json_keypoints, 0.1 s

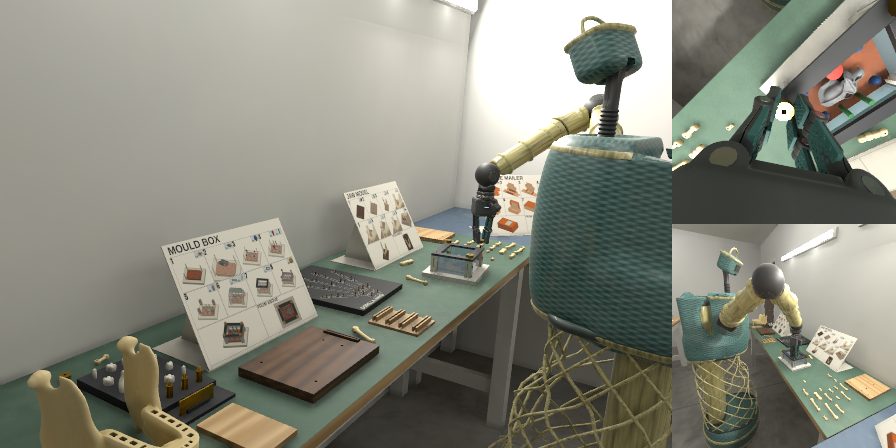R 518 -320 986, 0 0 -100, 72 70 0, 20. Base. Camera -396 1608 1487, 62 -75 -22, -76 -65 4
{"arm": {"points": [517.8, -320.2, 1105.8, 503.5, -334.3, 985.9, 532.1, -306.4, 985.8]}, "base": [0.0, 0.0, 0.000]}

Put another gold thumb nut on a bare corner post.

{"arm": {"points": [517.7, -320.8, 1100.3, 510.6, -327.9, 980.3, 524.9, -314.0, 980.3]}}
